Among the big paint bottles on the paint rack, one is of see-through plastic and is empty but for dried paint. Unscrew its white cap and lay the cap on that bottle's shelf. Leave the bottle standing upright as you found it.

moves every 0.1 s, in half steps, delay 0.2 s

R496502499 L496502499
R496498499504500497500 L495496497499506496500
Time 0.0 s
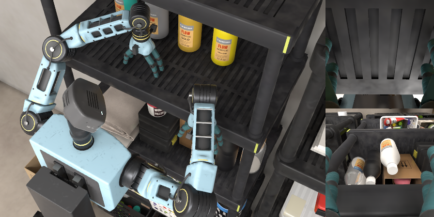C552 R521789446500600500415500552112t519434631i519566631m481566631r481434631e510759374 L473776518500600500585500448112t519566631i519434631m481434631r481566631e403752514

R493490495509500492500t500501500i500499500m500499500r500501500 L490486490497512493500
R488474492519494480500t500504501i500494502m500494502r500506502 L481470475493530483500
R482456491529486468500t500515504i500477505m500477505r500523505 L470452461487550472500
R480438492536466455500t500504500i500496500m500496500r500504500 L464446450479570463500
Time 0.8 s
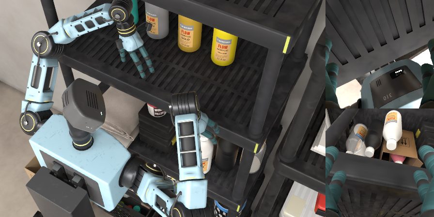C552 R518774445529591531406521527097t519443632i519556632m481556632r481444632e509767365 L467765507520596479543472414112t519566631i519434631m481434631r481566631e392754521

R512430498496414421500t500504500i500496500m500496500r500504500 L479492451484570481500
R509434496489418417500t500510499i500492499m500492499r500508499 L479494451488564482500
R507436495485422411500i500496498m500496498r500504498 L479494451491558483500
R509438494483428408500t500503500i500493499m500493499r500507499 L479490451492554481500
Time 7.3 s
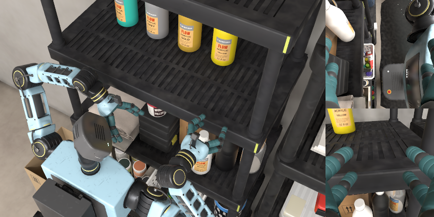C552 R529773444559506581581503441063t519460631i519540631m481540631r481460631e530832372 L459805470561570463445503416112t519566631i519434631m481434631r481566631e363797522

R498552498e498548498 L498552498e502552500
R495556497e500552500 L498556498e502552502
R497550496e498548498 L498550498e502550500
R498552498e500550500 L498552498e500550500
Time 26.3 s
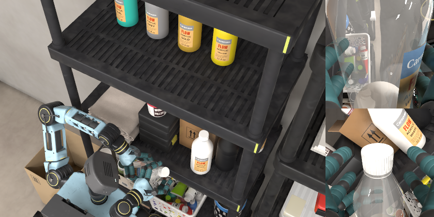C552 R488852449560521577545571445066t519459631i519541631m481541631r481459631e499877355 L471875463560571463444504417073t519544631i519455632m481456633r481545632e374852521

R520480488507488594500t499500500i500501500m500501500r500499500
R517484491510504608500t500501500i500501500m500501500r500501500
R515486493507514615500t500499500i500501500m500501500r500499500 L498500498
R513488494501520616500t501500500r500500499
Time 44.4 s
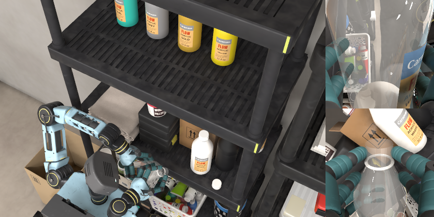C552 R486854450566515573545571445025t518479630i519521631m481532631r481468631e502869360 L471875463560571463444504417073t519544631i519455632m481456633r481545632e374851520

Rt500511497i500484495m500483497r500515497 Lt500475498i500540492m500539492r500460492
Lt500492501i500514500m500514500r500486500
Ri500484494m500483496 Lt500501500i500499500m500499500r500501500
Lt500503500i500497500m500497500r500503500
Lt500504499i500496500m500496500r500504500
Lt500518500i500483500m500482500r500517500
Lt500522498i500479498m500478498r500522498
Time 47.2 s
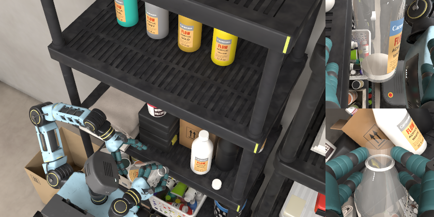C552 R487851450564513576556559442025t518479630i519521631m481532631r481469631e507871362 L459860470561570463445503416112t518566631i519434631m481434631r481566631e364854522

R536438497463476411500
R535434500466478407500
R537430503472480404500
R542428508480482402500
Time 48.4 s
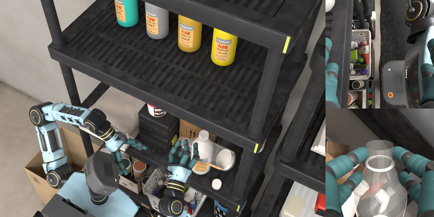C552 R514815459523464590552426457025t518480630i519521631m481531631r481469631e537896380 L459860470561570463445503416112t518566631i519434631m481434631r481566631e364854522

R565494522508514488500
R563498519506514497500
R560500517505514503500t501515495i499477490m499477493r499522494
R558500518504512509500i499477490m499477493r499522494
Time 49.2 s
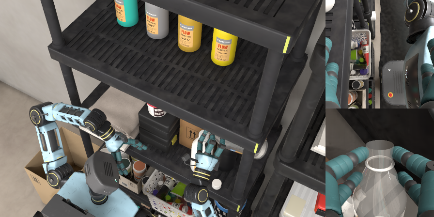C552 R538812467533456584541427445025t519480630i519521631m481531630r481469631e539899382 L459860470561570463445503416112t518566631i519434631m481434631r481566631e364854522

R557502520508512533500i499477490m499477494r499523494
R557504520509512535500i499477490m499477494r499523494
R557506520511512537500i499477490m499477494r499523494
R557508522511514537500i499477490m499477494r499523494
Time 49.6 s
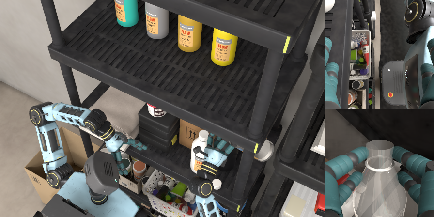C552 R549812471547460579550438440025t519480630i519521631m481531630r481469631e537892381 L459860470561570463445503416112t518566631i519434631m481434631r481566631e364854522

R557508522511514537500i499477490m499477494r499523494e487446505
R555510524511516535500i499477490m499477494r499523494
R555514524509516535500i499477490m499477494r499523494
R555518522508516533500i499477490m499477494r499523494
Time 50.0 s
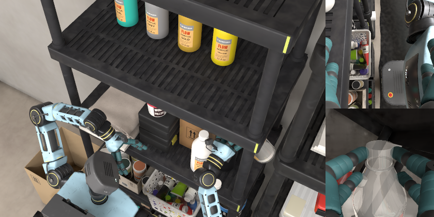C552 R560814475561468573557454432025t519480630i519521631m481531630r481469631e534884381 L459860470561570463445503416112t518566631i519434631m481434631r481566631e364854522

R555522520506514531500i499477490m499477494r499523494
R554524516505514529500i499477490m499477494r499523494
R551530513504514530500i499477490m499477494r499523494
R547534510504512530500i499477490m499477494r499523494
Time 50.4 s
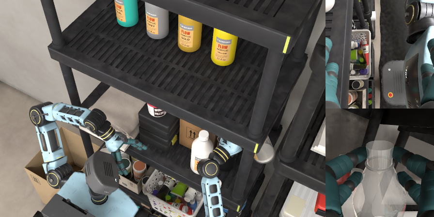C552 R571817479573478565559470425025t519480630i519521631m481530630r481469631e532876383 L459860470561570463445503416112t518566631i519434631m481434631r481566631e364854522

R538540505503508528500i499477490m499477494r499523494
R527542503502504524500i499477490m499477494r499523494
R516542499504502520500i499477490m499477494r499523494
R507540497503500518500i499477490m499477494r499523494
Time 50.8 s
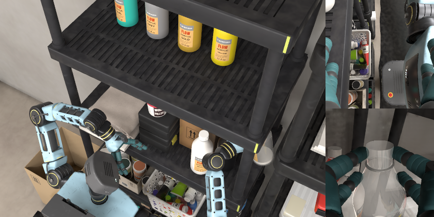C552 R579823480579491560558482421025t519480630i519521631m481530630r481469631e532873385 L459860470561570463445503416112t518566631i519434631m481434631r481566631e364854522

R501542494505498517500i499477490m499477493r499523494
R497544493505496517500i499477490m499477494r499523494
R492550491507494517500i499477490m499477494r499523494
R490554492507492517500i499477490m499477494r499523494
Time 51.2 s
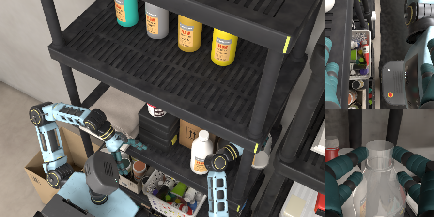C552 R581831480580498560560491420025t519480630i519521631m481530630r481469631e534877384 L459860470561570463445503416112t518566631i519434631m481434631r481566631e364854522

R491546494505494513500i499477490m499477494r499523494
R493532495i499477490m499477494r499523494
R495518497i499477490m499477494r499523494
Ri499477490m499477494r499523494
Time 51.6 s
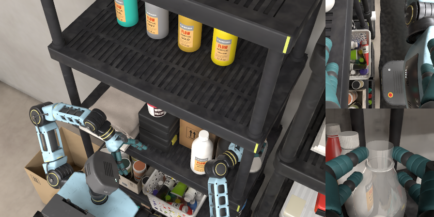C552 R580839479577503563563499423025t519480630i519521631m481530630r481469631e536884383 L459860470561570463445503416112t518566631i519434631m481434631r481566631e364854522

Ri499477490m499477494r499523494
Ri499477490m499477494r499523494
Ri499477490m499477494r499523494
Rt500511497i499482493m499483496r499517496
Rt500504499i500494498m500494499r500506499
Rt500499500i500501500m500501500r500499500
Rt500497500i500503500m500503500r500497500
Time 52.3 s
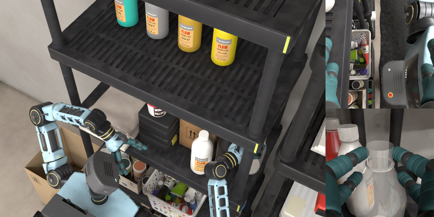C552 R580841479577504563563500423027t519479631i519522631m481531630r481468631e536885383 L459860470561570463445503416112t518566631i519434631m481434631r481566631e364854522

Rt500495500i500505500m500505500r500495500
Rt500483500i500517500m500513500r500487500
Rt500485500i500515500m500510500r500490500
Rt500489500i500511500m500504500r500496500
Rt500497500m500497500r500499500
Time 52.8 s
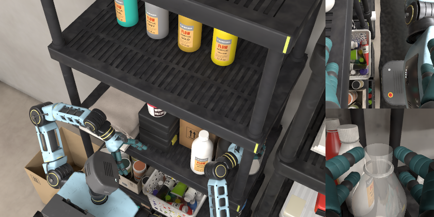C552 R580841479577504563563500423047t519468631i519531631m481539631r481461631e536885383 L459860470561570463445503416112t518566631i519434631m481434631r481566631e364854522

hold
hold
R496496499
R498488498502500502500
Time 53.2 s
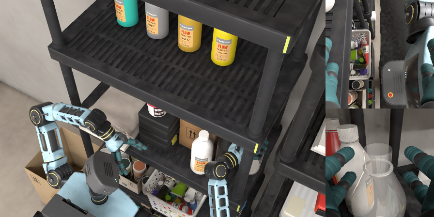C552 R580841479577504563563500423060t519462631i519538631m481539631r481459631e536885383 L459860470561570463445503416112t518566631i519434631m481434631r481566631e364854522

R504472499505506503500
R510458500509512506500t500499500i500501500m500500501r500501500
R516444501516520511500r500503500e478424522
R517436503525528516500e472414534
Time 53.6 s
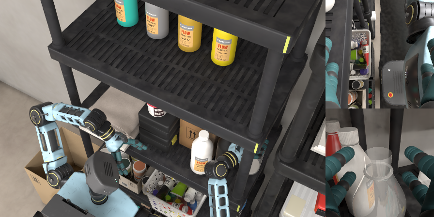C552 R581838479578504562562502422060t519462631i519538631m481538631r481459631e535880383 L459860470561570463445503416112t518566631i519434631m481434631r481566631e364854522

R502438500536534518500r500502500e470416538
R477448498542536519500e468426536
R445468490541528513500
R419488482534518508500m500501500
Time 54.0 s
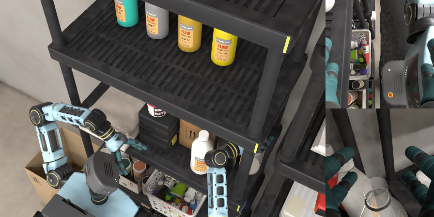C552 R583827479587503549547520414061t519461631i519539631m481539632r481461631e530866389 L459860470561570463445503416112t518566631i519434631m481434631r481566631e364854522

R406504475525506503500
R399514470516500501500t500499500i500501500r500499500
R397518460510496498500
R395518452i500502500m500501500
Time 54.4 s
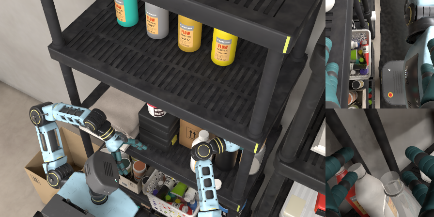C552 R570825476592499540537540416062t519461631i519539631m481539632r481461631e527864387 L459860470561570463445503416112t518566631i519434631m481434631r481566631e364854522

R401512437493496497500t500499500
R409506425485498497500t500497500i500503500m500503500r500497500e492518469
R422500411475498497500
R433498403471500495500t500496500i500504500m500504500r500496500
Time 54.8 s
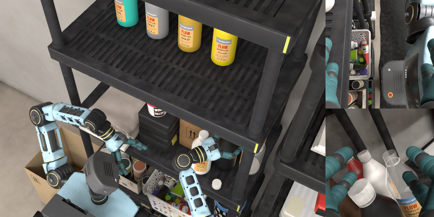C552 R553827468591496542540540417064t519460631i519540631m481540632r481460631e526868381 L459860470561570463445503416112t518566631i519434631m481434631r481566631e364854522

R444498405469498496500
R451500413473498495500i500502500
R461502434479498496500
R474502456485500497500
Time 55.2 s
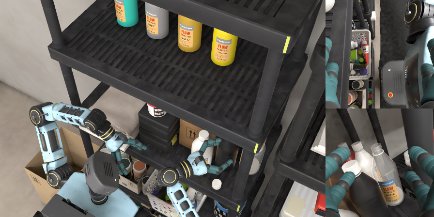C552 R541827452590500543542525413071t519456631i519543631m481543632r481457631e525873375 L459860470561570463445503416112t518566631i519434631m481434631r481566631e364854522

R483502477
hold
hold
hold
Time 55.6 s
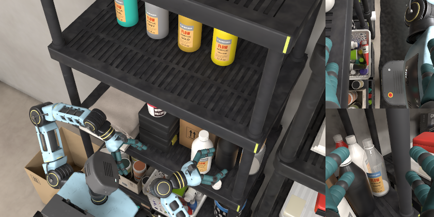C552 R537827445590502544543517411072t519456631i519544631m481544632r481456631e524874373 L459860470561570463445503416112t518566631i519434631m481434631r481566631e364854522

hold
hold
hold
hold
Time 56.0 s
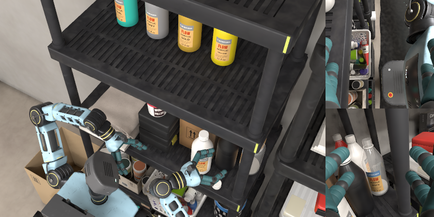C552 R537827444590502544543517411072t519456631i519544631m481544632r481456631e524874373 L459860470561570463445503416112t518566631i519434631m481434631r481566631e364854522

hold
hold
hold
hold
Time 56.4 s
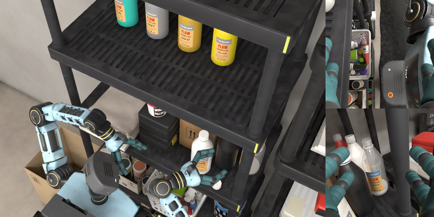C552 R537827444590502544543517411072t519456631i519544631m481544632r481456631e524874373 L459860470561570463445503416112t518566631i519434631m481434631r481566631e364854522

done
